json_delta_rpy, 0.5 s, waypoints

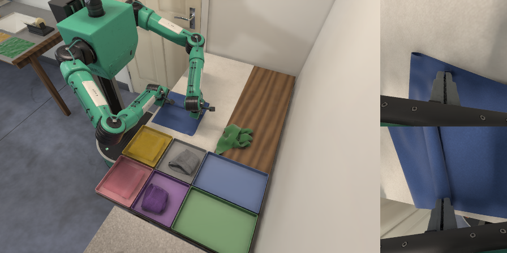R 383 21 31, -1 54 -84, 1 -84 -54, 2. L 604 25 30, 0 54 -84, 0 -84 -54, 2. Base. Camera 922 -792 1013, -26 56 -79, 90 43 0

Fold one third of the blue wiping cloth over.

{"right": {"position": {"x": 0.1, "y": -1.0, "z": -1.7}, "rotation": {"roll": 0.2, "pitch": 0.1, "yaw": -0.1}, "grip": 0.03}, "left": {"position": {"x": 0.3, "y": -1.0, "z": -1.0}, "rotation": {"roll": 0.1, "pitch": 0.1, "yaw": -0.1}, "grip": 0.03}, "base": {"forward": -0.1, "left": -0.1, "turn_left": 0.0}}
